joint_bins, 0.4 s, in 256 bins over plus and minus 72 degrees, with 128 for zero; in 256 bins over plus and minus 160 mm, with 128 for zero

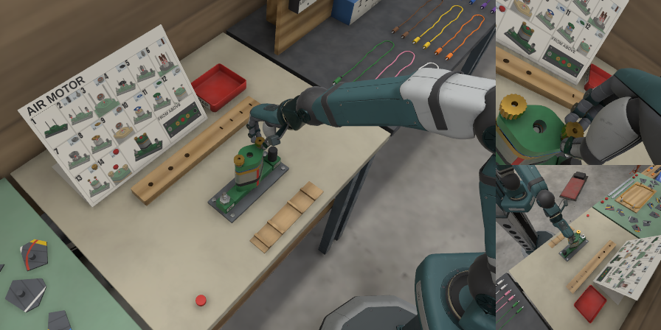R joints 47 19 111 11 12, 464 -398 163, 13 5 -99, 55 -84 3, 16, tips 12 30 124, 22 59 126, 4 62 126. Torso joints 630. Base. Camera 514 237 964, -2 -58 -82, -100 3 0

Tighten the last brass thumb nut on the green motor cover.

129 126 134 119 152 2 129 131 126 128 126 127 128 127 127 128 128 128 128
